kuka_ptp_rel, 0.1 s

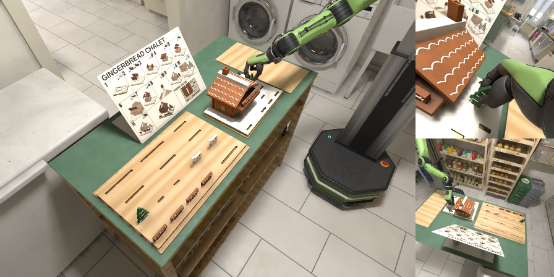R joints 15 38 68 -69 81, 494 -564 79, 15 -2 -99, 11 -99 3, 3, tips 15 38 125, 24 57 125, 6 55 126, -10 43 56. Torso joints 863. Base. Camera 1348 -130 836, -48 -39 -78, -62 78 -1

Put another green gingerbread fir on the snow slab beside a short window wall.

PTP_REL {A1 -0.11, A2 0.00, A3 -0.01, A4 0.10, A5 0.07}
GRIP(0.0)
